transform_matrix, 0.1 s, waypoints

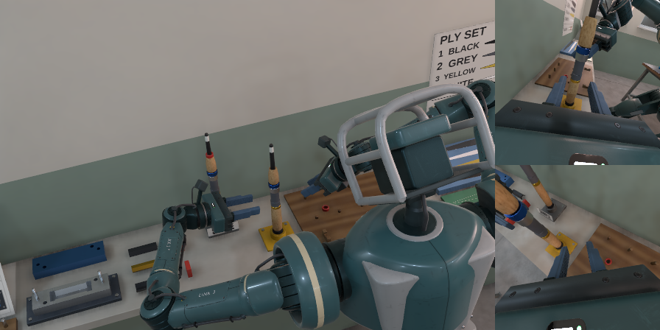R 494 32 138, 50 50 -71, 71 -70 0, 34. L 483 198 143, 7 -99 -14, -100 -7 0, 42. Base. Camera -699 475 1236, 76 -18 -62, -29 -95 -8
right matrix: 0.496 0.711 0.499 0.494 0.503 -0.704 0.502 0.032 0.708 0.001 -0.706 0.138; gripper: 0.034
left matrix: 0.010 -0.997 0.074 0.483 -0.138 -0.074 -0.988 0.198 0.990 0.000 -0.139 0.143; gripper: 0.042
base: 0.000 0.000 0.000

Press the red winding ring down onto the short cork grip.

right matrix: 0.500 0.711 0.495 0.529 0.505 -0.703 0.500 -0.026 0.703 0.000 -0.711 0.061
left matrix: 0.017 -0.997 0.075 0.483 -0.148 -0.077 -0.986 0.198 0.989 0.006 -0.149 0.143
base: 0.000 0.000 0.001
